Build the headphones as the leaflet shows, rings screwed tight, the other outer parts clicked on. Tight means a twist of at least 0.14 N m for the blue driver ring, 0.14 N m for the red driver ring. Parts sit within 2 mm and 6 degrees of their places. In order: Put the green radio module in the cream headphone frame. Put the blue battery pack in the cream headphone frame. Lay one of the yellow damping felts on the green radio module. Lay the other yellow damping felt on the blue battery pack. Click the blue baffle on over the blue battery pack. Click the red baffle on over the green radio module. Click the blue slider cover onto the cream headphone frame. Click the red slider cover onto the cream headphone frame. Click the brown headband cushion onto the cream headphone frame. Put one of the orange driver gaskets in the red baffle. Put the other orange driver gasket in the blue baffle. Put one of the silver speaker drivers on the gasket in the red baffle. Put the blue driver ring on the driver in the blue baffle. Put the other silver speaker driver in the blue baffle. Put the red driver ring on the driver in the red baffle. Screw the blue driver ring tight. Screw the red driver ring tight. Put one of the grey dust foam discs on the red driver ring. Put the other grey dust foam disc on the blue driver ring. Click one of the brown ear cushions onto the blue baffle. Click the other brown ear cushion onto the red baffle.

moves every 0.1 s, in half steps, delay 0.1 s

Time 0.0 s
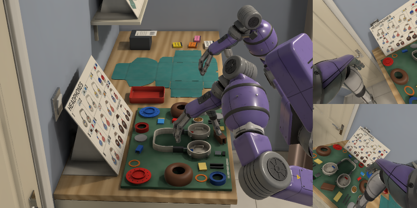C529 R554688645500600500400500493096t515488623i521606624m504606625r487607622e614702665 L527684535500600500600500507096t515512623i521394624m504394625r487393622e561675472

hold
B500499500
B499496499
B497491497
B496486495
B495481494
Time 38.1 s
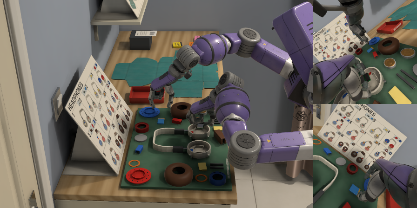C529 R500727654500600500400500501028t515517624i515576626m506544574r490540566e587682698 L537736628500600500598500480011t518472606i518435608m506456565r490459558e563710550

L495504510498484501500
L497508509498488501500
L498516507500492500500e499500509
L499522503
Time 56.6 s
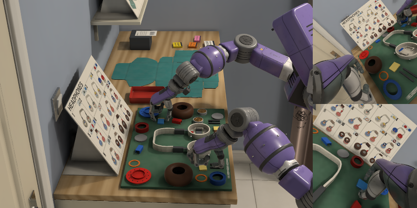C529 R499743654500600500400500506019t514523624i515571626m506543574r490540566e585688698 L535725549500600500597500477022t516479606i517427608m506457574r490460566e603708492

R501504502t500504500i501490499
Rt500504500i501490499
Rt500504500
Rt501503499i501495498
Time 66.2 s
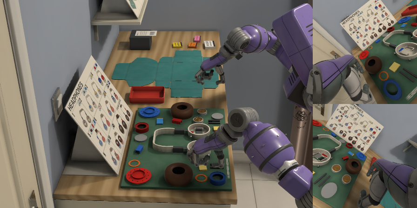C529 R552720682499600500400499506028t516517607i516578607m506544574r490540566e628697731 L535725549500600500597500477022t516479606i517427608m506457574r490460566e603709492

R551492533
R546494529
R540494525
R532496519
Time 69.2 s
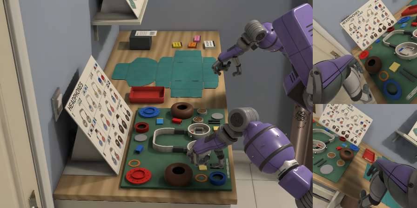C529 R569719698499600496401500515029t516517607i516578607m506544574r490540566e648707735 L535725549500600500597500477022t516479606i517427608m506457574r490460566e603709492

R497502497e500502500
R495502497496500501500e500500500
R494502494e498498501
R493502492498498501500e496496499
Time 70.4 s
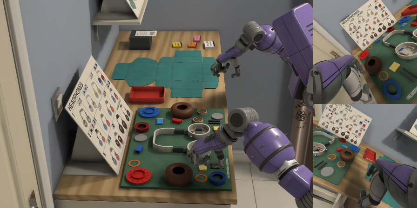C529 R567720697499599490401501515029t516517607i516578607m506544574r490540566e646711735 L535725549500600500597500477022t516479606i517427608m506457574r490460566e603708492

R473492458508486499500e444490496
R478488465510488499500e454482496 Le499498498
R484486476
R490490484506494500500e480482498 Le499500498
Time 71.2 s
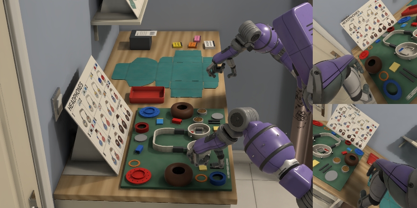C529 R563717690500600497400500507029t516517607i516578607m506544574r490540566e635707734 L535725549500600500597500477022t516479606i517427608m506457574r490460566e604708491

R499498496503500501500
R499496498503500501500
R499496498502498499500e497492499 Le499500498
hold
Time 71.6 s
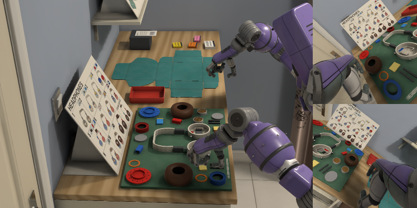C529 R562717689500600499400500507029t516517607i516578607m506544574r490540566e634706733 L535725549500600500597500477022t516479606i517427608m506457574r490460566e604708491

R498498501502500499500
R500500500
hold
hold
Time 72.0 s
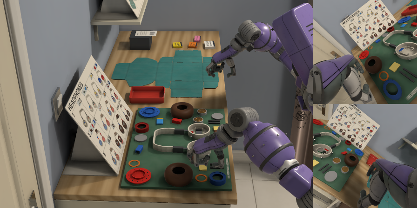C529 R562716689500600500400500506029t516517607i516578607m506544574r490540566e634705733 L535725549500600500597500477022t516479606i517427608m506457574r490460566e604708491

R495502497500496500500
R487502494500492500500
R482504491500490500500
R482504489500488500500
R481504487501486502500
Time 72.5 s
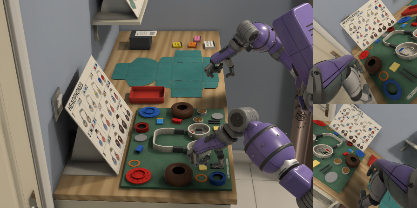C529 R560717688500600500400500502029t516517607i516578607m506544574r490540566e632705733 L535725549500600500597500477022t516479606i517427608m506457574r490460566e604708491

R478504486501484502500
R476504485502484499500
R473506484502482499500
R472506484500480500500
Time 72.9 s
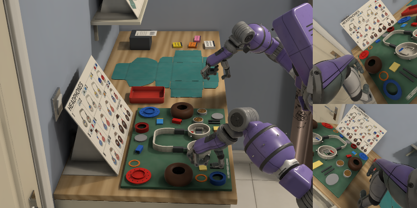C529 R556718685500600501400500491029t516517607i516578607m506544574r490540566e628706732 L535725549500600500597500477022t516479606i517427608m506457574r490460566e604708491

R470506485500478500500e479498494
R468504481501478502500 Le498506501
R468504479501478502500
R468508479501476502500
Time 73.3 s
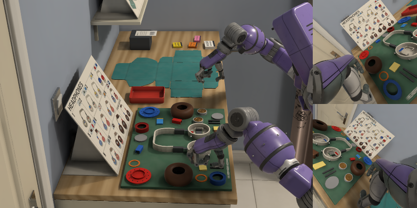C529 R549719682500600501403500476029t516517607i516578607m506544574r490540566e623706731 L535725549500600500597500477022t516479606i517427608m506457574r490460566e604708491

R466506482503476501500
R466506480503476501500e471498489
R463504479500476500500
R461506479500474500500
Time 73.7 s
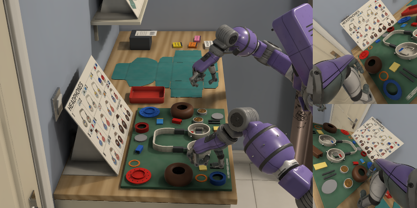C529 R542720678499600503409500460029t516517607i516578607m506544574r490540566e616707728 L535725549500600500597500477022t516479606i517427608m506457574r490460566e603709492

R461508477501472502500
R463508479501474502500
R463506477501474502500
R463506477501472502500
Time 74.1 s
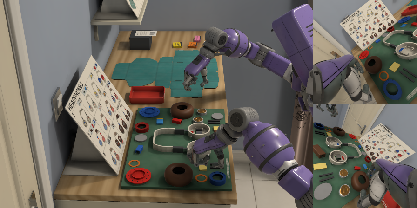C529 R534721673498600503418500443029t516517607i516578607m506544574r490540566e608708724 L535725549500600500597500477022t516479606i517427608m506457574r490460566e603709492

R461506477503472501500
R461506477503472501500
R461506477501474502500
R459506478501474502500
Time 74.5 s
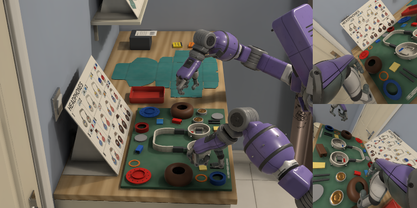C529 R526722669497600503431500428029t516517607i516578607m506544574r490540566e599708718 L535725549500600500597500477022t516479606i517427608m506457574r490460566e603709492

R459506478501474502500
R461506477501474502500
R463506479501474502500
R463508479501474502500
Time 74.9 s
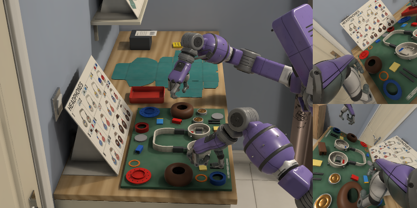C529 R518724664496600503446500416029t516517607i516578607m506544574r490540566e591708710 L535725549500600500597500477022t516479606i517427608m506457574r490460566e603709492

R463508479501476502500
R468508479501476502500
R470508480501478502500
R471510482501480502500
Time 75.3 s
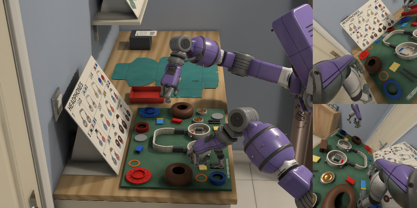C529 R510725660494600502463500407029t516517607i516578607m506544574r490540566e583707701 L535725549500600500597500477022t516479606i517427608m506457574r490460566e603709492

R469516483501480502500
R473526484503482501500
R477534487503486501500
R480538492500490500500
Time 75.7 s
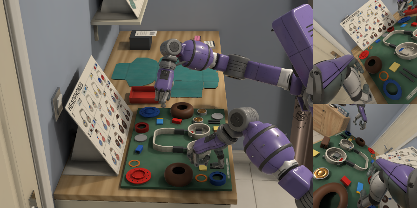C529 R504729656493600501476500403029t516517607i516578607m506544574r490540566e577706691 L535725549500600500597500477022t516479606i517427608m506457574r490460566e603709492

R483542493500492500500
R485538494500494500500
R487534494501494502500
R487528494501496502500
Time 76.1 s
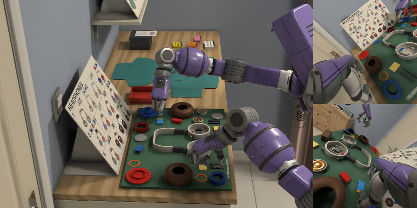C529 R501737654494600501483500401029t516517607i516578607m506544574r490540566e574707684 L535725549500600500597500477022t516479606i517427608m506457574r490460566e603709492

R490524495500496500500
R494514496
hold
hold
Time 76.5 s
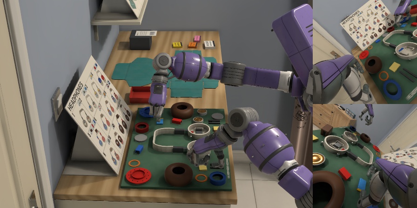C529 R499742653493600501486500401029t516517607i516578607m506544574r490540566e573708680 L535725549500600500597500477022t516479606i517427608m506457574r490460566e603709492

hold
hold
R500504500
R499508503
R499510503
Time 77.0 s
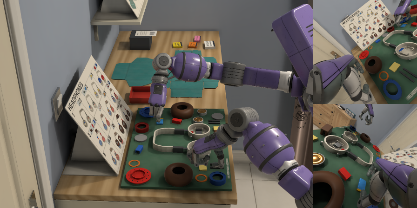C529 R499742653493600501486500401029t516517607i516578607m506544574r490540566e573708680 L535725549500600500597500477022t516479606i517427608m506457574r490460566e603709492

R500512500
R500512500
R501512502
R501512502
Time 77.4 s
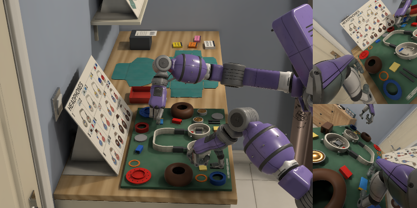C529 R498745653493600501486500401029t516517607i516578607m506544574r490540566e573710680 L535725549500600500597500477022t516479606i517427608m506457574r490460566e603709492

R500512500
R500508500
hold
hold
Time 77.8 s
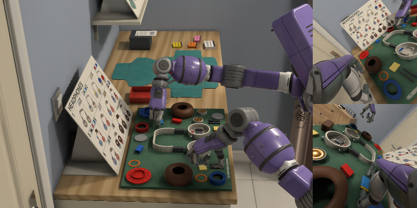C529 R498747654493600501486500401029t516517607i516578607m506544574r490540566e573711681 L535725549500600500597500477022t516479606i517427608m506457574r490460566e603709492

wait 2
R500502500
hold
R500504500
hold
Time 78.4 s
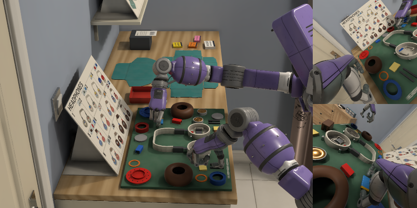C529 R499747654493600501486500401029t516517607i516578607m506544574r490540566e573711681 L535725549500600500597500477022t516479606i517427608m506457574r490460566e603709492

R500504500
hold
hold
Ri500500501
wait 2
Rt501504500i501496501
Rt501505500i501495501
Ri501495500
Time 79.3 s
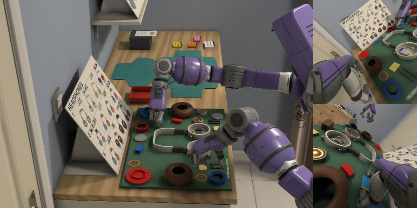C529 R498747653493600500486499401026t516518607i516577608m506544574r490540566e573712681 L535725549500600500597500477022t516479606i517427608m506457574r490460566e603709492

Rt500503500i500495500
Rt500499500i500499500
Rt500500499i500497499m500500499r500500499
Rt500501499i501496499m500500497r500500497
Rt500502499
